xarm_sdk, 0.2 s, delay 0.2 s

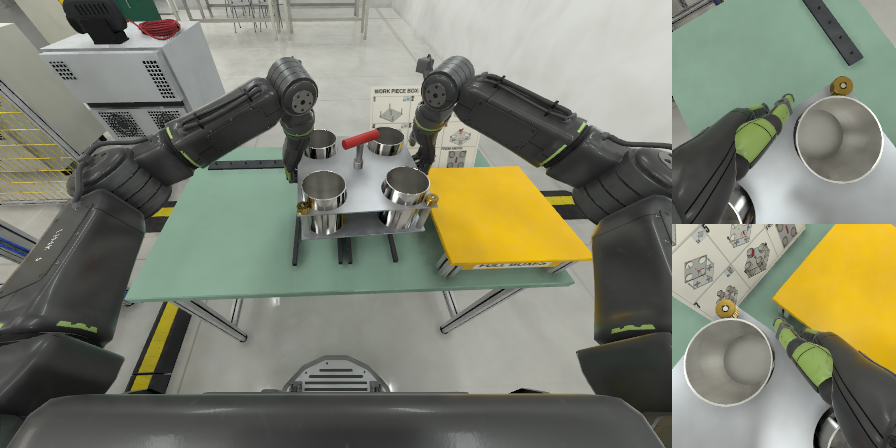R 598 -153 223, 16 61 -78, 24 -79 -57, 0, tips 64 96 80, 23 80 105, 4 84 111, -13 79 106, -32 69 91. L 579 44 228, 28 -56 -78, -8 -82 57, 0, tips 64 -96 80, 23 -81 105, 5 -84 111, -13 -79 106, -32 -68 91. Base. Head 0 52. Camera 108 -2 585, 61 0 -79, 0 -100 0
right.set_servo_cartesian([598.2, -152.9, 222.8, -144.0, -15.9, 5.9])
right.set_gripper_position(0)
right.move_thumb(64.3, 95.6, 80.0)
right.move_index(23.1, 80.4, 105.2)
right.move_middle(4.4, 84.0, 111.5)
right.move_ring(-13.2, 78.5, 106.1)
right.move_little(-31.6, 68.6, 91.1)
left.set_servo_cartesian([578.5, 44.4, 227.7, 143.8, -15.8, 5.9])
left.set_gripper_position(0)
left.move_thumb(64.0, -95.8, 79.5)
left.move_index(23.1, -80.5, 104.7)
left.move_middle(4.8, -83.9, 111.1)
left.move_ring(-13.5, -78.6, 105.9)
left.move_little(-31.8, -68.5, 91.1)
base.move(0.0, 0.0, 0.0)
head.move(-0.1, 51.7)

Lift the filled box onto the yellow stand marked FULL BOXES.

right.set_servo_cartesian([598.8, -115.1, 232.3, -145.5, -15.1, 6.3])
right.move_thumb(64.8, 95.5, 79.6)
right.move_index(23.1, 74.2, 102.2)
right.move_middle(4.4, 83.8, 111.5)
right.move_ring(-13.5, 77.8, 106.0)
right.move_little(-29.9, 61.9, 88.0)
left.set_servo_cartesian([576.8, 82.8, 235.7, 145.4, -15.0, 5.9])
left.move_index(23.3, -73.8, 101.0)
left.move_middle(4.8, -84.7, 111.5)
left.move_ring(-13.4, -78.5, 105.9)
left.move_little(-30.0, -60.8, 87.0)
base.move(-0.8, -29.9, -0.5)
